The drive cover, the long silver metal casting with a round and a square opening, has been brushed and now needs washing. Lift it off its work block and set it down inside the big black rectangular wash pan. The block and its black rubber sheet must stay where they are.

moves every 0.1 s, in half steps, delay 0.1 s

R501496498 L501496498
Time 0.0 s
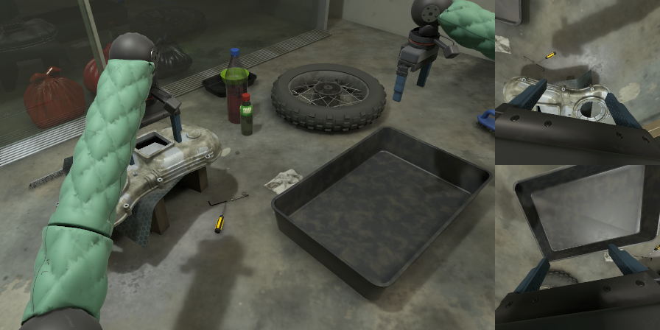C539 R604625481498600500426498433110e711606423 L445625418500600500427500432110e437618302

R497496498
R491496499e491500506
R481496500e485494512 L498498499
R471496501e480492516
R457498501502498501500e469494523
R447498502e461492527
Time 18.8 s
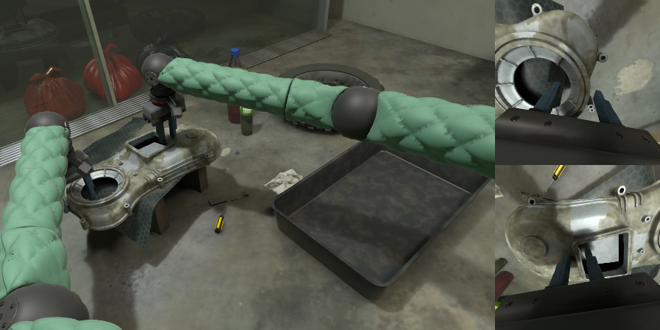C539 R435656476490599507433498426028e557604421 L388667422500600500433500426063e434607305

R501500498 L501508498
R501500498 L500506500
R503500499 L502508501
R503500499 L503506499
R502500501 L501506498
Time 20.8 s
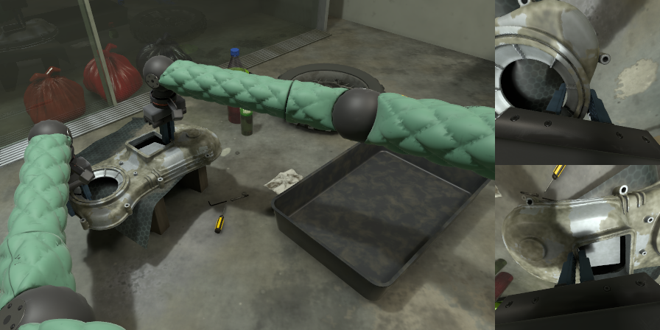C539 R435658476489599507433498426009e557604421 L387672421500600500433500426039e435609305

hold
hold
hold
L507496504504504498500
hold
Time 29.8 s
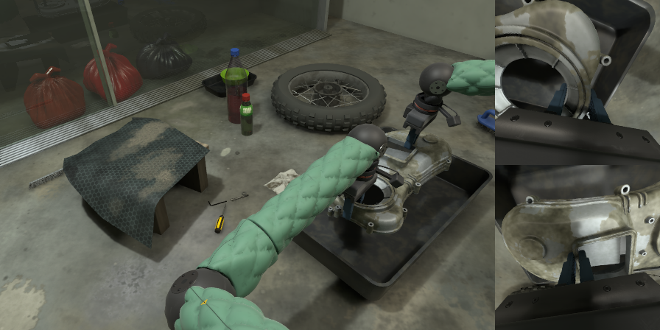C539 R612667476490599507432498427009e727581416 L563680421498600498434497425038e477639331

hold
R495494497 L507494504
R495500497 L507498504
R495508497 L505506503
R495512497 L505510503e500506496
R495518497 L505518503e500508496
R495524497 L505524503
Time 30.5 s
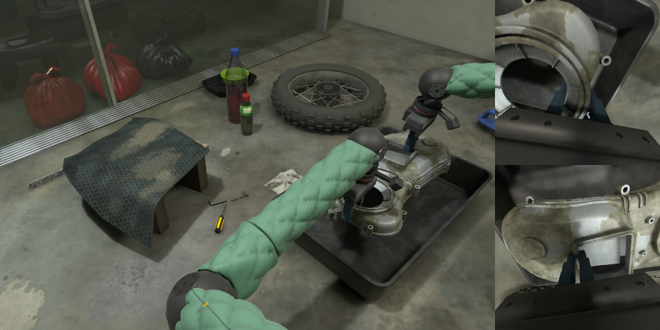C539 R612670476490599507432498426009e726582417 L563683421498600498434497425038e477640331

R495530497 L505530503
R495532497 L505534503
R493534496 L505536503
R493536496 L505536503
R493536496 L505536503
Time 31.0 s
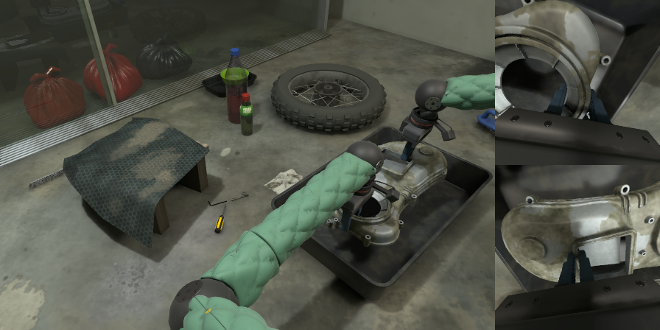C539 R612680476490599507432498426009e724587417 L563693421499600498434498425038e479644328

R495536497 L505536503
R495532497 L505534503
R493532496 L505532503e507512493
R495532497 L505532503e506512494
R495528497 L504528505e506512494
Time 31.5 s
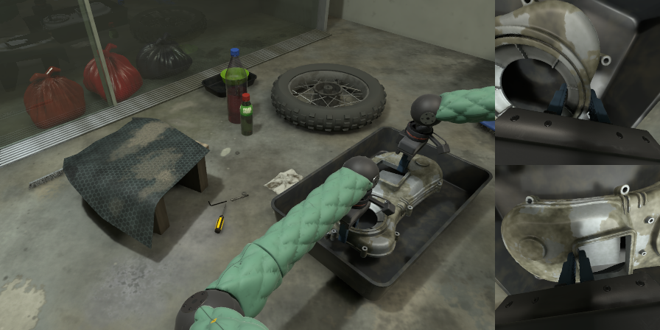C539 R612690476490599507432498426009e723591418 L563703421499600498434498425038e480647327

R495524497 L505524503
R494516498 L503518502
R495510497 L505510503
R495502497e492506505 L505504503
R495496497
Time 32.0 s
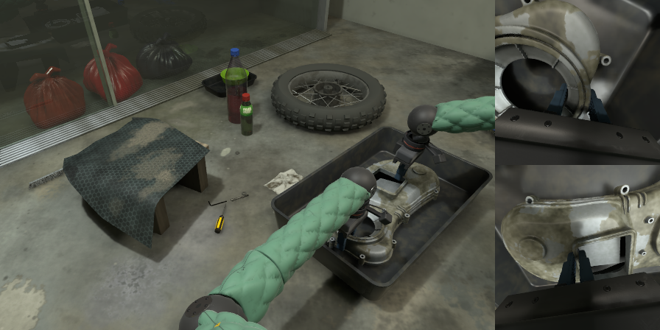C539 R612698475490599507432498427009e721594419 L563711421498600498434498425038e482650326

hold
hold
hold
R494494498 L504492505
R494496498 L505494503
R495498497 L507496504
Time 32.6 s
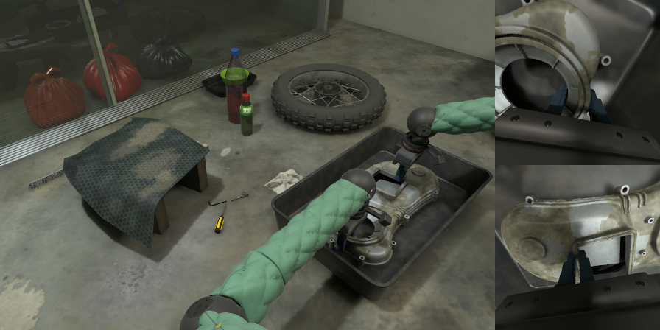C539 R611698475490599507432498426009e721594419 L563712421498600498434498425038e482650326

R497496498 L507498504
R495496497 L506498506
R494496498 L505496503
R495498497 L505496503
R495498497 L507498504
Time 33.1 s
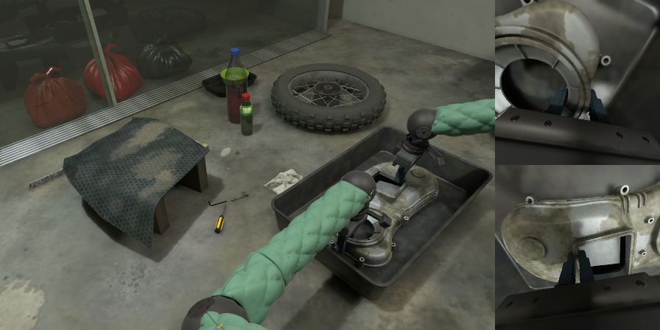C539 R612700475489599507433498426009e721595419 L563713421498600498434497425038e483650326

R495498497 L506500506
R495498497
R500496500500500500500 L500496500500500500500
hold
hold
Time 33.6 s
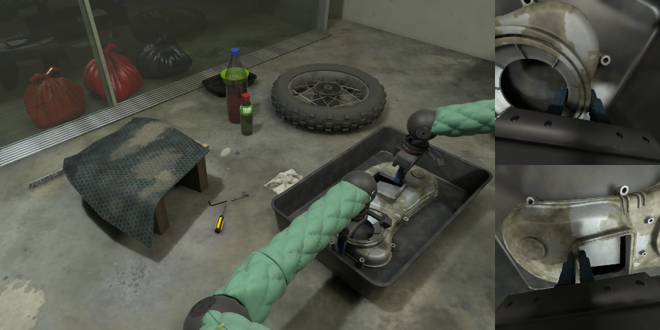C539 R612700476490599507433498426009e721595419 L563714421496600497434495425037e483650326

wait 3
R500496500500500500528 L500498500504502498532
hold
hold
L500496500501502498500
hold
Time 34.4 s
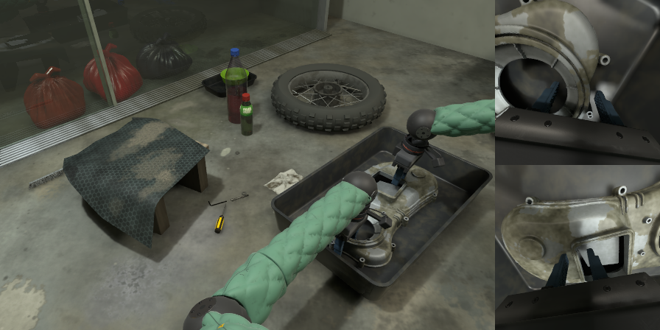C539 R611700475490599507433498426036e721595419 L563714421497600498434497425069e483650326

L500496500
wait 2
L500494500
R500492500 L500488500
R500486500 L500480500
R500474500 L502466501
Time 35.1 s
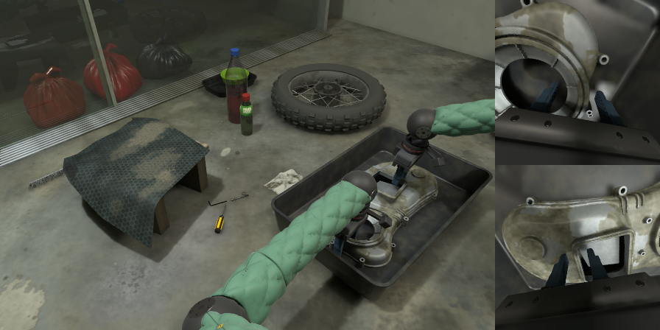C539 R612699475490599507433498426037e721595419 L563713421497600498434497425069e483650326

R500462500502500501540 L502452501
R500450500502500501540 L501436503
R500444500500500500540 L500428500e490474515
R500436500498500499540 L502416501e488468519
R501430498500500500533 L500406500500500500540e490466520
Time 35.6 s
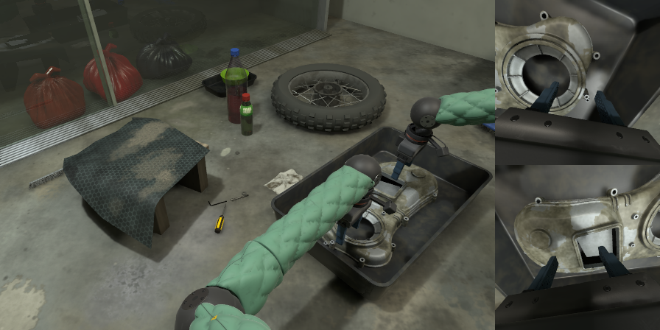C539 R612687476489599507433498426082e723589418 L563696421497600498434497425069e479644329

R501426498 L498402499500500500540e489468517
R499422497 L492396497500500500540e488466516
R502422501 L488398492500500500525e483464513
R500422500 L480398490e465436518
R500422500 L470404483e447412516
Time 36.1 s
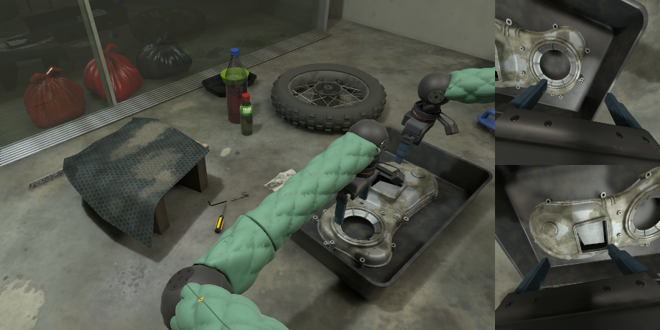C539 R612670476489599508433498426110e726582417 L562674420497600499434497425109e476637331

R501422498 L458406480e435398509
R500424500 L450418475e439420492
R500430500 L444432472e437422484
R500438500 L441450470e440430478
R501442498 L442458472e446450473
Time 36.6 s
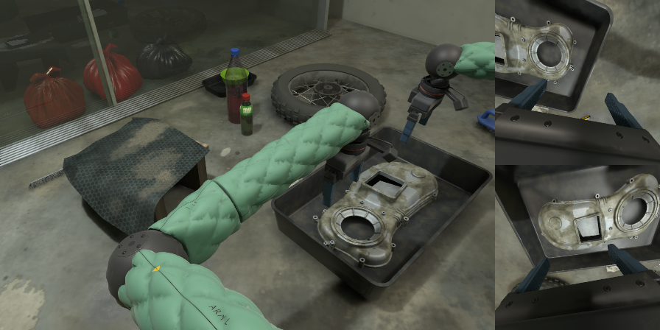C539 R612653476489599508433498426110e728576415 L550654415497600499434497425110e460615331

R498450499 L450470475498500499500
R498462499 L461478480
R498472499 L474484486
R501484498 L484492492
R501492498 L493496496
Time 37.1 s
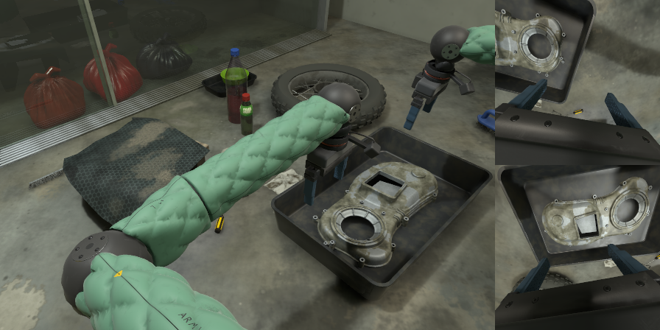C539 R612643475489599508433498426110e729574414 L540648410497600498434497425110e450607325

hold
R500496500
hold
hold
hold
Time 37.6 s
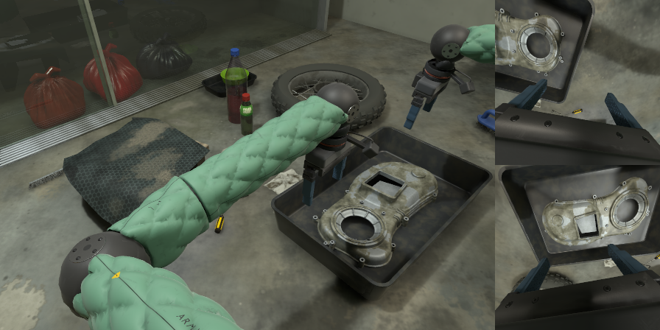C539 R612643475489599508433498426110e729574414 L539648409497600498434497425110e449607324

hold
hold
hold
hold
hold
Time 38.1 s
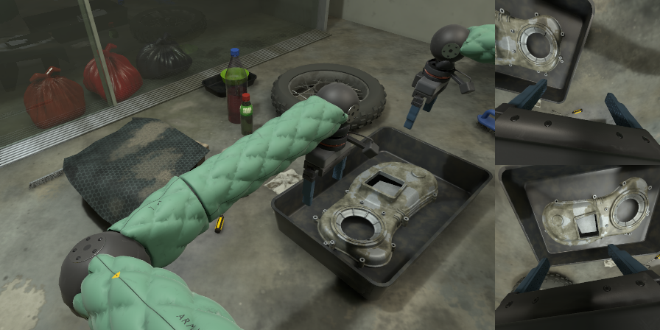C539 R612643476489599508433498426110e729574414 L539648409497600498434497425110e449607324

done
